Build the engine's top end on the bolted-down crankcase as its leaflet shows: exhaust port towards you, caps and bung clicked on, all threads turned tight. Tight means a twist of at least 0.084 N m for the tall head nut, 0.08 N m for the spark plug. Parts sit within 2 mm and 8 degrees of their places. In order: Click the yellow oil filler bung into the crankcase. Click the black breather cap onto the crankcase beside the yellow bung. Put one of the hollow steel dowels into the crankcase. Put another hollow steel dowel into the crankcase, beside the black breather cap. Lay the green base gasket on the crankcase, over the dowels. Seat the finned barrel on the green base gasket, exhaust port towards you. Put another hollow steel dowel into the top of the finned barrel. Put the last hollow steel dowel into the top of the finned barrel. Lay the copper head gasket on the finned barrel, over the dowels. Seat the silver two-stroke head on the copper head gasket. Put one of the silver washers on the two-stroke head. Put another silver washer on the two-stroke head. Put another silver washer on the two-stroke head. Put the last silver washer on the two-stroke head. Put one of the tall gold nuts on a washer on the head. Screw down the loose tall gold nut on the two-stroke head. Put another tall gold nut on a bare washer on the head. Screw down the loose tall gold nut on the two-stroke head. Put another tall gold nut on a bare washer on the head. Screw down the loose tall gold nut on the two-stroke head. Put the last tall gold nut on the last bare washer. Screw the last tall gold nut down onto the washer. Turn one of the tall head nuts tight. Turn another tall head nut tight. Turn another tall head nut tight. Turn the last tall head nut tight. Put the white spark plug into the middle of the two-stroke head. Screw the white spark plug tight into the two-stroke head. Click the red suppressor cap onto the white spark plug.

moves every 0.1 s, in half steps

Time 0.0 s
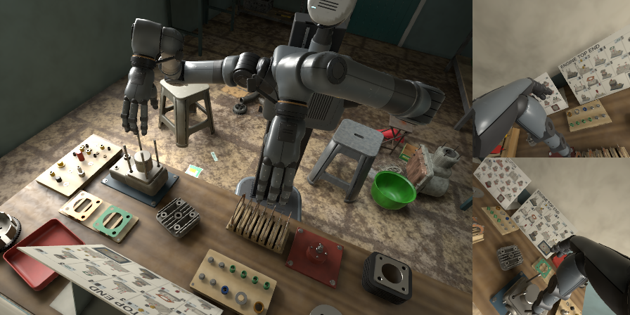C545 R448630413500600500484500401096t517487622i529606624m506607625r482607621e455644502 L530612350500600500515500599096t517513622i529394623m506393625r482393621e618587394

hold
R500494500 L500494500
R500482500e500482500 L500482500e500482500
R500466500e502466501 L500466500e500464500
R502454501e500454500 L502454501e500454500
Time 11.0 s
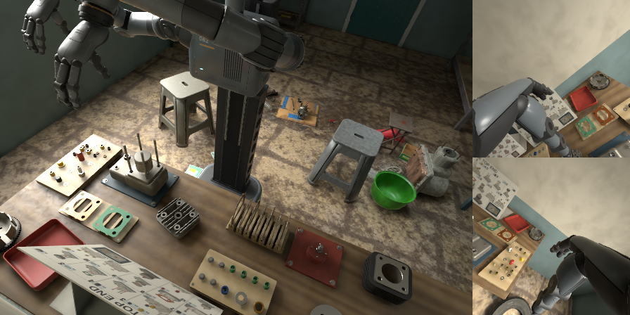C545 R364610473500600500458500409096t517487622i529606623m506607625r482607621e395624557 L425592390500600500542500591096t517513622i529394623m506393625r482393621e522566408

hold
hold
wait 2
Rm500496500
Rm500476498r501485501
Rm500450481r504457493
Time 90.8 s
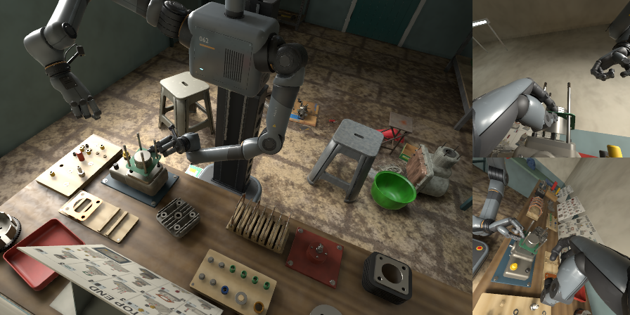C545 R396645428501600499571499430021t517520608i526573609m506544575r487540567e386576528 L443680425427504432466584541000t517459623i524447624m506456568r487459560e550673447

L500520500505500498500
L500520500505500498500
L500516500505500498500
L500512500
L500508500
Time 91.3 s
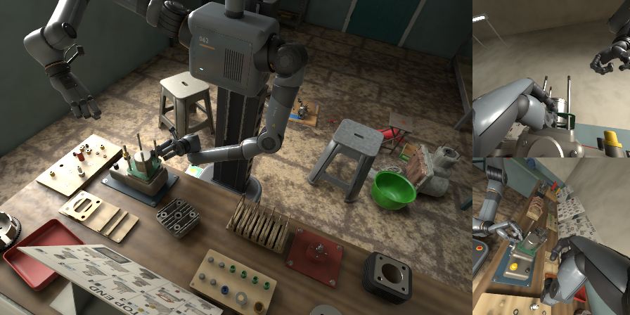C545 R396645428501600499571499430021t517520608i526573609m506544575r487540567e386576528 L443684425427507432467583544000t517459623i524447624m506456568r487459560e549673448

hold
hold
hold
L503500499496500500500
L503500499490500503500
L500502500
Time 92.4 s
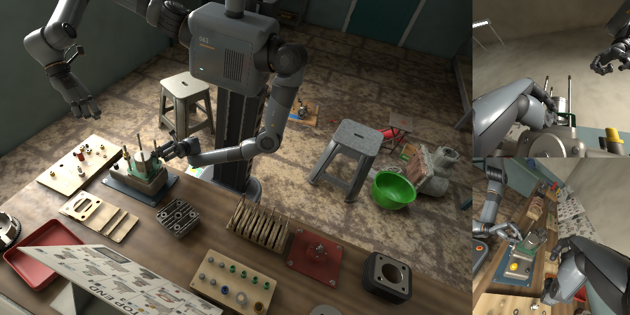C545 R396645428501600499571499430021t517520608i526573609m506544575r487540567e386576528 L444685425428504431466585540000t517459623i524447624m506456568r487459560e548673448

L501500503
hold
L499502502
hold
L497500501
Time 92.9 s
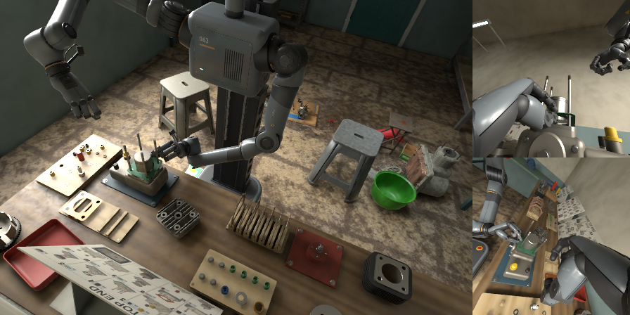C545 R396645428501600499571499430021t517520608i526573609m506544575r487540567e386576528 L443685425428504431466585540000t517459623i524447624m506456568r487459560e548673448

L498500499
hold
L501500498
hold
L502500501
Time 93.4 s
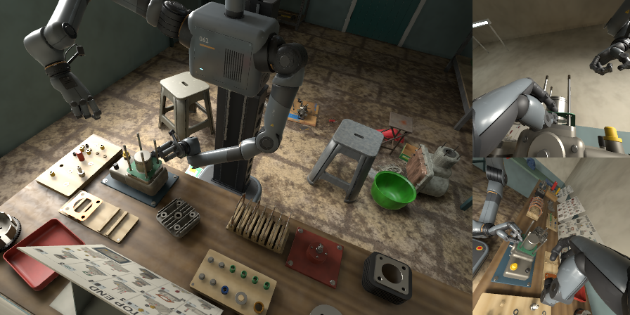C545 R396645428501600499571499430021t517520608i526573609m506544575r487540567e386576528 L443685425428504431466585540000t517459623i524447624m506456568r487459560e548673448

hold
hold
hold
L497500501
L496500500
hold
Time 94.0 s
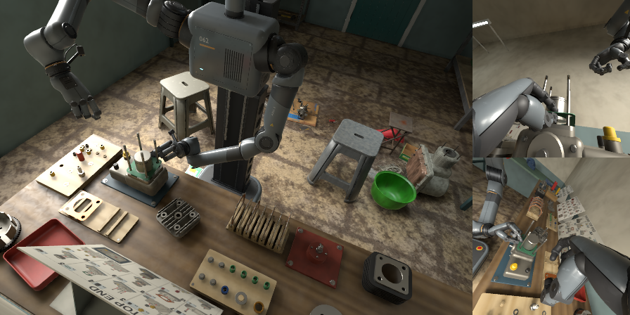C545 R396645428501600499571499430021t517520608i526573609m506544575r487540567e386576528 L443685425428504431466585540000t517459623i524447624m506456568r487459560e547673449

hold
L501500498
hold
L503500499
hold
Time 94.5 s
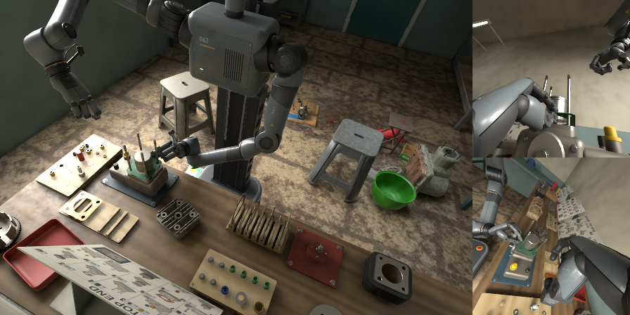C545 R396645428501600499571499430021t517520608i526573609m506544575r487540567e386576528 L443686425428504431466585540000t517459623i524447624m506456568r487459560e547673449

L501500503
hold
L499500502
hold
hold
hold
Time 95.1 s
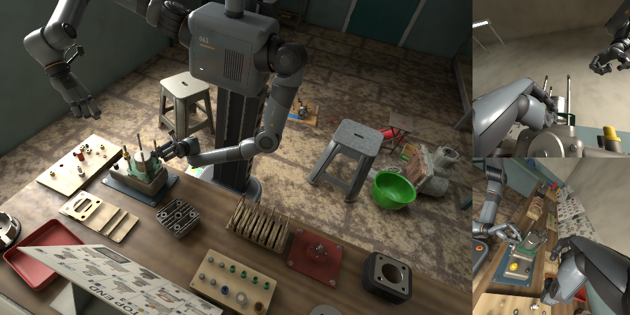C545 R396645428501600499571499430021t517520608i526573609m506544575r487540567e386576528 L443686425428504431466585540000t517459623i524447624m506456568r487459560e547673449

hold
hold
L499500497
hold
L499500497
L498500499
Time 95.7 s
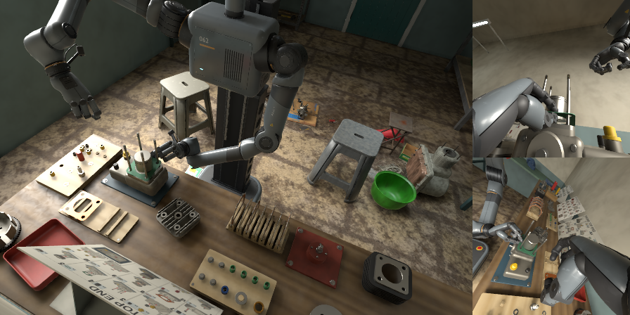C545 R396645428501600499571499430021t517520608i526573609m506544575r487540567e386576528 L443686425428504431466585540000t517459623i524447624m506456568r487459560e547673449

hold
L500500500
L502500501
L503500499
hold
L501500498
hold
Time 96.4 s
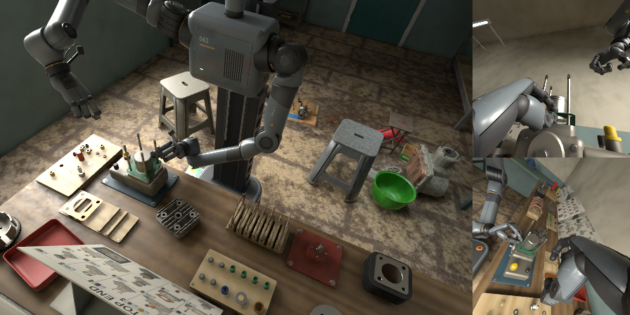C545 R396645428501600499571499430021t517520608i526573609m506544575r487540567e386576528 L443686425428504431466585540000t517459623i524447624m506456568r487459560e547673449

L500500500
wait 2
Lt501498500i500501500
Lt500501500i500501500
Li500499500
Lt500502500i500498500
hold
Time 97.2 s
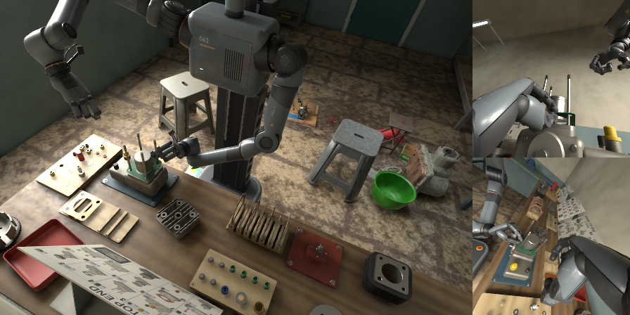C545 R396645428501600499571499430021t517520608i526573609m506544575r487540567e386576528 L443686425428504431466585540000t517460623i524446624m506456568r487459560e547673449

hold
Lt500502500
Li500498500
L500500500
L501500503t499503500
L503502503
L505502504t499503501
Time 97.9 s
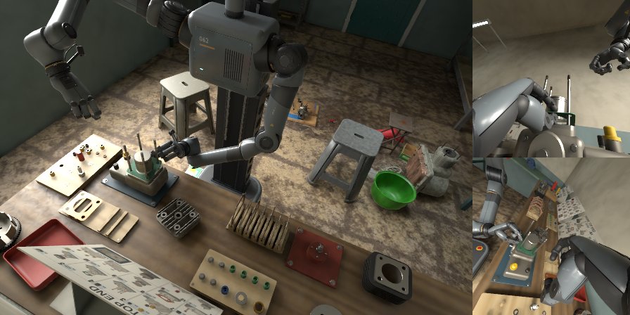C545 R396645428501600499571499430021t517520608i526573609m506544575r487540567e386576528 L443686425428504431466585540000t517461622i524444624m506456568r487459560e547673449

L505500504i500501500
L505500504
L505500504
L505500504
L505500504
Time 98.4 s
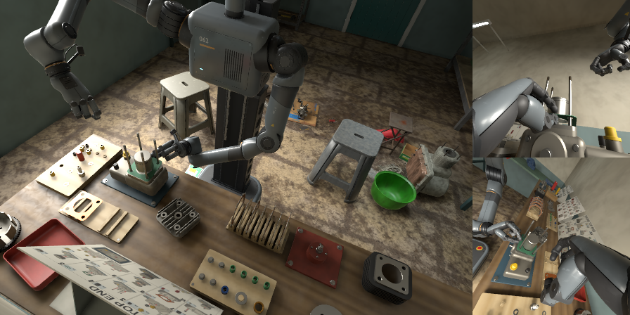C545 R396645428501600499571499430021t517520608i526573609m506544575r487540567e386576528 L445686427428504431466585540000t517462623i524445624m506456568r487459560e549673449

L503500503
L501500503
L501500503
L503500503
hold
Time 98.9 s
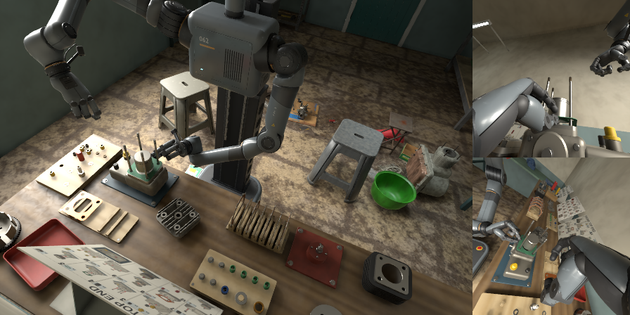C545 R396645428501600499571499430021t517520608i526573609m506544575r487540567e386576528 L445686427428504431466585540000t516463623i524445624m506456568r487459560e549673449

L504498501t500499500
hold
L503500503
Li500499500m500500502r500500502
L503500503t500502500m500500504r500501504
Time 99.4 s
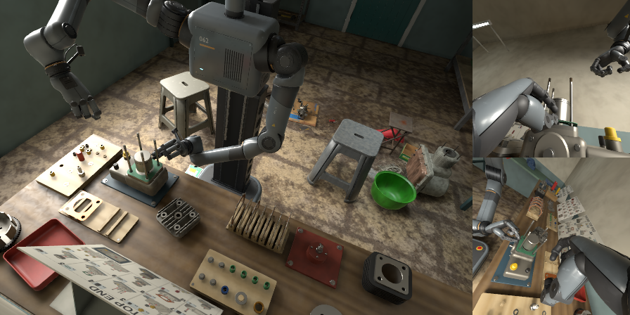C545 R396645428501600499571499430021t517520608i526573609m506544575r487540567e386576528 L446686428428504431466585540000t516462623i524444624m506456568r487459560e550673449

L503500503i500498501m500500505r500501505
L505500504m500500505r500501504
L507500505t501502501r500500503
L510498502501500498500
L516496498503500497500m500500501
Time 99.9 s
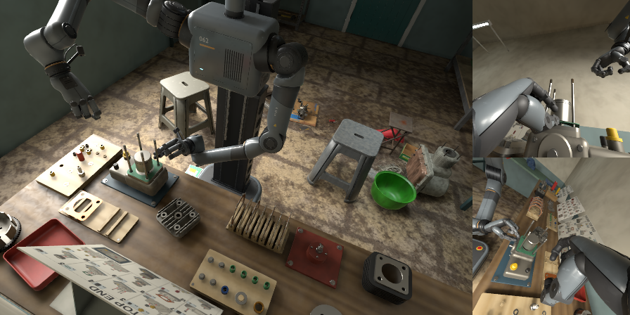C545 R396645428501600499571499430021t517520608i526573609m506544575r487540567e386576528 L448685429428505431467585541000t517465624i524442625m506456574r487460566e552674449

L525496493509500495500r500500501
L536494486513498490500
L542492482513498488500
L543492483513498488500
L537492487511498489500
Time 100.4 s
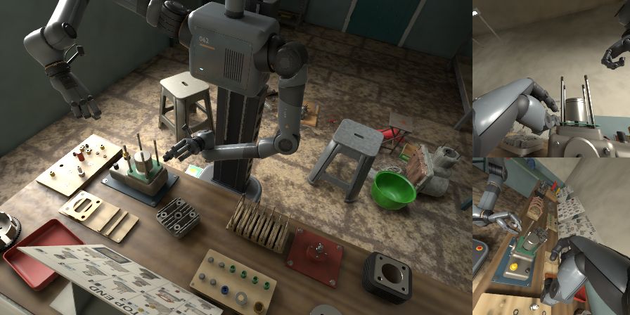C545 R396645428501600499571499430021t517520608i526573609m506544575r487540567e386576528 L458684425430520432474583550000t517465624i524442625m506456575r487460567e565672448

L528494490507498492500
L516498493506500496500
L506498496
hold
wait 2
Lt504498500i500495501m500500501
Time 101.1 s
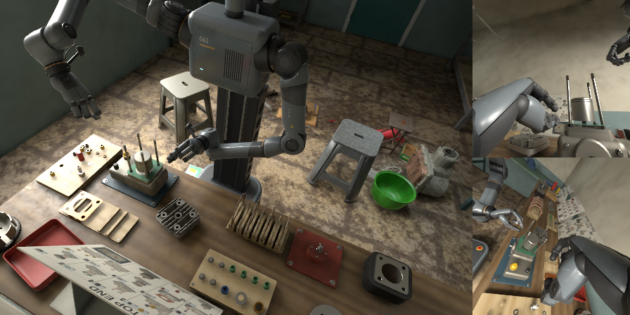C545 R396645428501600499571499430021t517520608i526573609m506544575r487540567e386576528 L461684423431524432477581553000t517465624i524442625m506456575r487460567e570671447

Lt527488497i503473502m500500515r500501506
Lt545471485i506441492m500471545r500491533
Lt545456469i507431479m500419543r497450552
Lt522448458i506445473m500399514r492407531
Lt498457464m500422486r491405497
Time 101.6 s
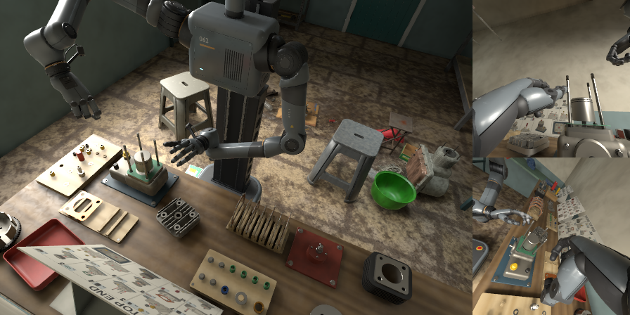C545 R396645428501600499571499430021t517520608i526573609m506544575r487540567e386576528 L461684424430524432477581553028t571424596i532371610m506386625r484416620e570671447

Lt492476479
Lt494493494i500501501m500492494
Lt498507505i497523518m500521513r500504503
Lt493521512i494555527m500568515r504543521
Lt482533512i492577520m500596483r508587505
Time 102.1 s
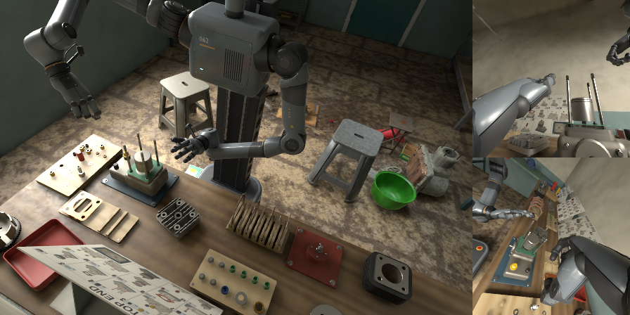C545 R396645428501600499571499430021t517520608i526573609m506544575r487540567e386576528 L461684424431524432477581553018t562404580i531373612m506365616r479362603e570671447

Lt470542503i494565507m500577456r507590467
Lt470536495m500537455r504558451
Lt480523494i499515497
Lt489510495m500501492r500503488
Lt491503494i500502500r500501494
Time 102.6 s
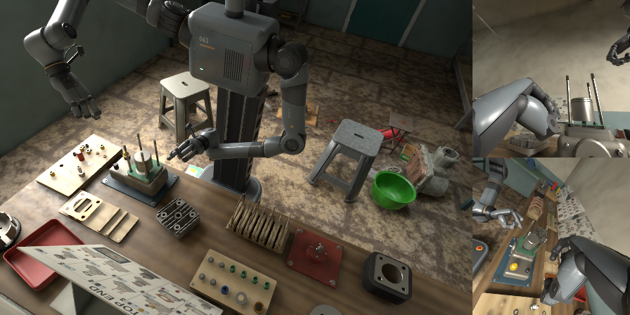C545 R396645428501600499571499430021t517520608i526573609m506544575r487540567e386576528 L461684424431524432477581553000t530453585i524448625m506456577r487460572e570671447

L497500501503498497500t497502498i500502499
L493498506508496490500t498502499
L486496509517492483500t499501499i500503499
L480492513527486476500i500501500e481514536
L474492516531486471500t499499499
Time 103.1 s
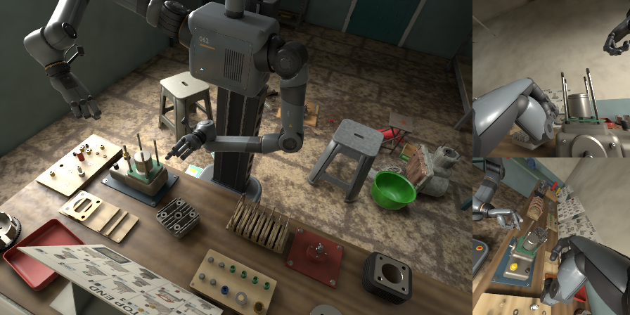C545 R396645428501600499571499430021t517520608i526573609m506544575r487540567e386576528 L458683425439541432482577562000t524457581i524452624m506456575r487460567e568673452

L473494513530486473500i500501500
L476496506523490481500
L481498499515494489500
L483500493507496494500
L485504490
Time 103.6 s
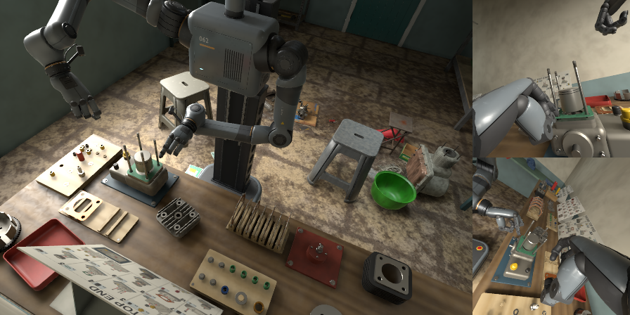C545 R396645428501600499571499430021t517520608i526573609m506544575r487540567e386576528 L453683427452561437488566574000t523456581i523453624m506456575r487460567e560676460

L485504488
L485504488
L488504487
L489504489
L490502492
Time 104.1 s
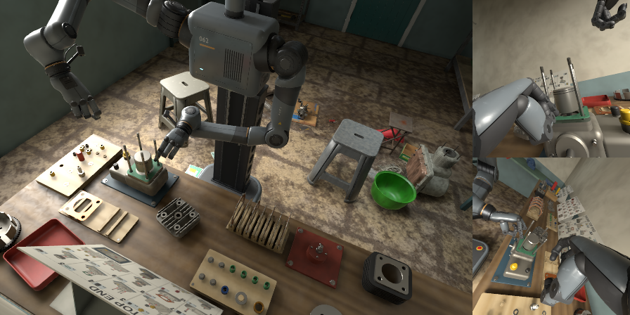C545 R396645428501600499571499430021t517520608i526573609m506544575r487540567e386576528 L449685423453562437488567574000t523456581i523453624m506456575r487460567e557676459

hold
hold
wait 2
L500502500502502501500
L501506498
L501508498
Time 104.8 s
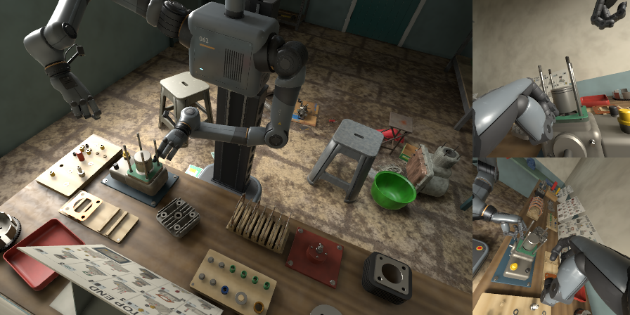C545 R396645428501600499571499430021t517520608i526573609m506544575r487540567e386576528 L448685423452562438489566574000t523456581i523453624m506456575r487460567e556676459

L501508498
L498506499
L500506500
hold
L504504501
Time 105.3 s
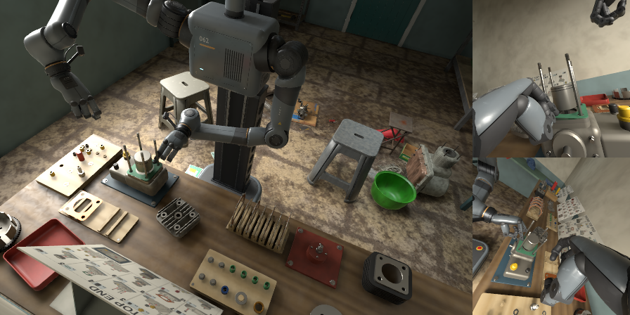C545 R396645428501600499571499430021t517520608i526573609m506544575r487540567e386576528 L448687422452562438489566574000t523456581i524452624m506456575r487460567e556676459

hold
L504502501
L500502500
L498504499
L497502497i500502499
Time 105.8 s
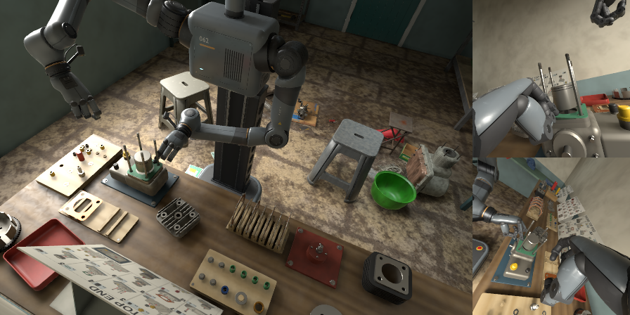C545 R396645428501600499571499430021t517520608i526573609m506544575r487540567e386576528 L448687423452562438489566574000t523456581i524452624m506456575r487460567e557676459

L497502497
hold
L501504496
L503504497
L505504498i500499500
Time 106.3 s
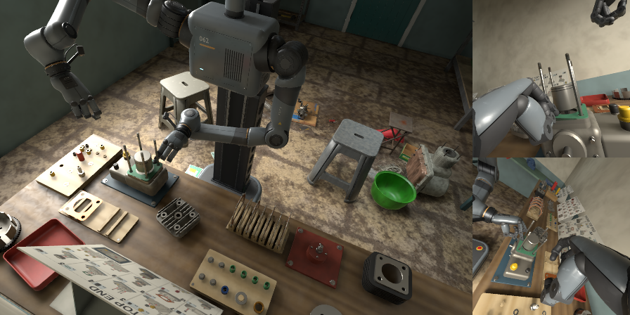C545 R396645428501600499571499430021t517520608i526573609m506544575r487540567e386576528 L448687422452562438489566574000t523457581i523453624m506456575r487460567e557676459

L502504501i500501500
L499504502
L496504505i500501500
L496502505i500502499
L497502501i500503499
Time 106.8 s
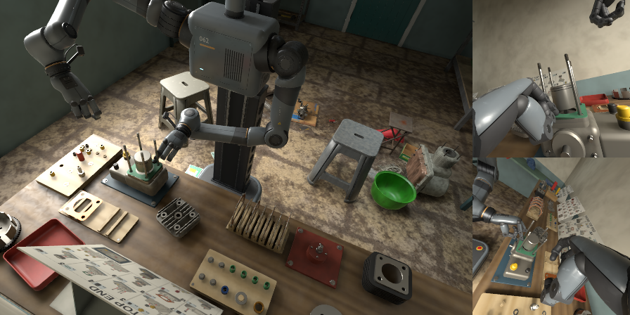C545 R396645428501600499571499430021t517520608i526573609m506544575r487540567e386576528 L448687423452562438489566574000t523456581i524452624m506456575r487460567e556676459

L500502496
L500502494
L502502494i500502499
Li500502499
L504502500
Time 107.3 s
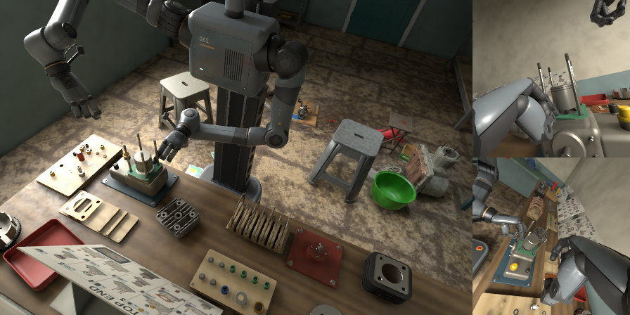C545 R396645428501600499571499430021t517520608i526573609m506544575r487540567e386576528 L448687422452562438489566574000t523456581i523453624m506456575r487460567e556676459

L506504500i500503498
L506502502i500502499
Li500501500
L497500501i500500501
L496500500
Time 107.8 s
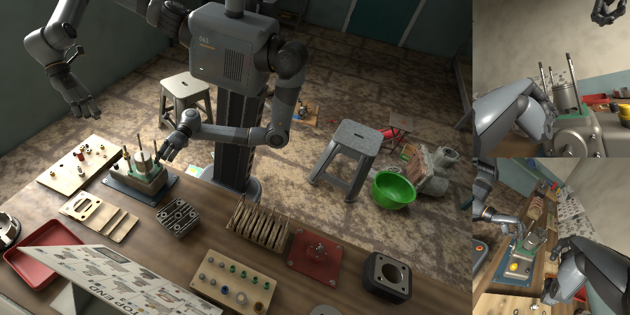C545 R396645428501600499571499430021t517520608i526573609m506544575r487540567e386576528 L449687423452562438489566574000t523456581i523454623m506456575r487460567e557676459

L496498499i500499500
L498496499
L500494500i500499500
L506492502
L510490506499502502500i500499501
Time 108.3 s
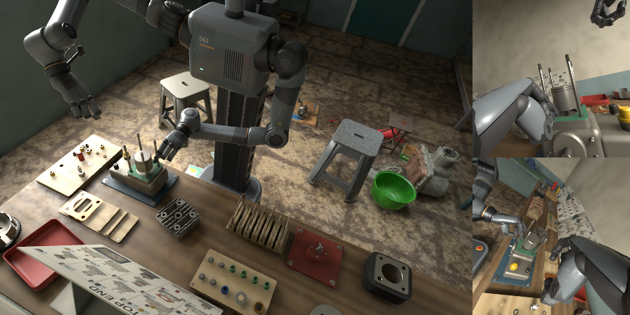C545 R396645428501600499571499430021t517520608i526573609m506544575r487540567e386576528 L448686423452562438489566574000t523457581i523453624m506456575r487460567e557676459

L517492507493504508500
L526496504484508513500i500499500
L538498502475510520500i500501500e544486459
L543502500470512527500
L539504500473512526500
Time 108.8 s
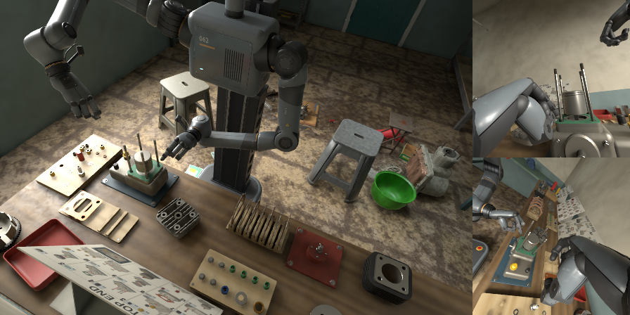C545 R396645428501600499571499430021t517520608i526573609m506544575r487540567e386576528 L456684424439543433484576563000t523456581i523453624m506456575r487460567e567673452

L532502500477512521500
L523500501483508515500
L513500501489504511500
L506502500
hold
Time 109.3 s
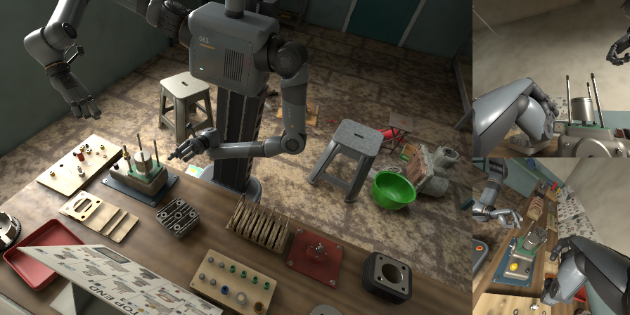C545 R396645428501600499571499430021t517520608i526573609m506544575r487540567e386576528 L461684424430525433477581554000t523456581i523453624m506456575r487460567e571671447

L500500500
hold
L502498501
L510492508
L519484516501500498500
L529472509509500488500
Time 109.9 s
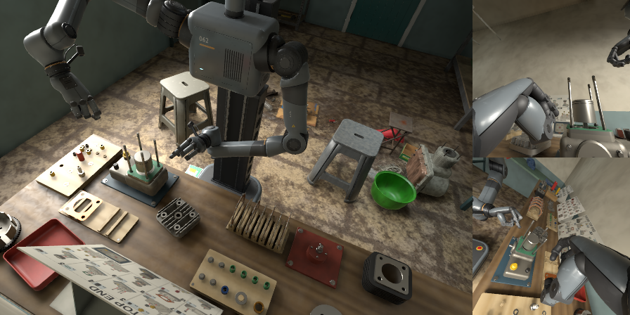C545 R396645428501600499571499430021t517520608i526573609m506544575r487540567e386576528 L463682425431526433478581554000t523456581i523453624m506456575r487460567e573670447

L532456491519502475500
L532444468526504463500
L530440452529508454500e560464479
L529436438531512450500e550458466
L528436429530516452500e538454453
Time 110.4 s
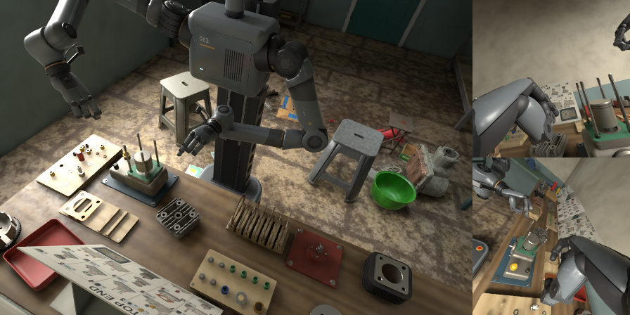C545 R396645428501600499571499430021t517520608i526573609m506544575r487540567e386576528 L472669416444564447509568573000t523456581i523453624m506456575r487460567e589662443

L526438424529518454500
L524442423527520455500e508464452
L521450435523520459500e474526516
L520458444518518466500e431578565
L521468448514514471500e422560534
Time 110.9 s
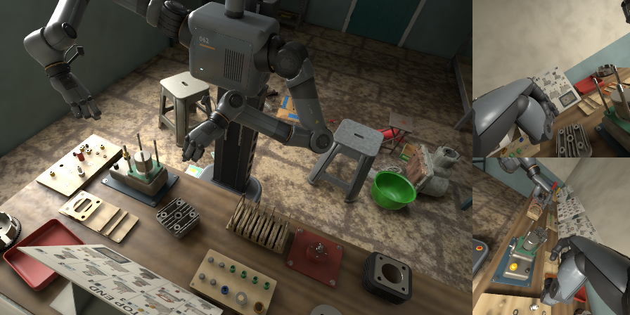C545 R396645428501600499571499430021t517520608i526573609m506544575r487540567e386576528 L479655398467591474545539580000t523456581i523453624m506456575r487460567e586663441

L523470447514520469500e448506464
L528470440517530464500
L535470439519540464500
L536472448519546469500
L532476463514542475500
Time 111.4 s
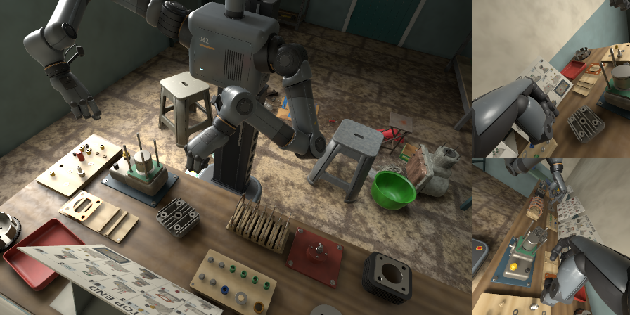C545 R396645428501600499571499430021t517520608i526573609m506544575r487540567e386576528 L487648385490599493573512568000t523456581i523453624m506456575r487460567e578656425

R499498502 L522482478509530484500
L511490489506518491500
L504496495
R500500500 L501500498501500498500
hold
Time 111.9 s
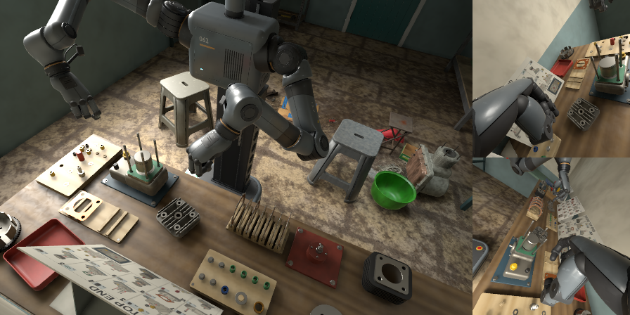C545 R396645428501600499571499430021t517520608i526573609m506544575r487540567e386576528 L491645381500600500586500552000t523456581i523453624m506456575r487460567e577651420

hold
Lt500500503i500495502m500500501
Lt499505521i502474505m500497512r500499505
Lt496525539i505445499m500473534r500490528
Lt494555536i507429485m500435537r497452546
